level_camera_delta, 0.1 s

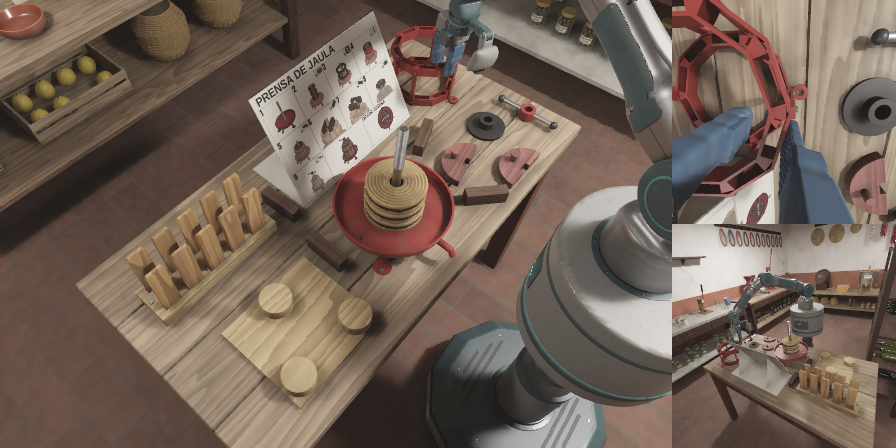R 292 912 1100, -3 100 4, 52 5 -85, 34. Base. Camera 1029, 0 83 55, 100 1 0

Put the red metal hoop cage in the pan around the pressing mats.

R501507499506500503500
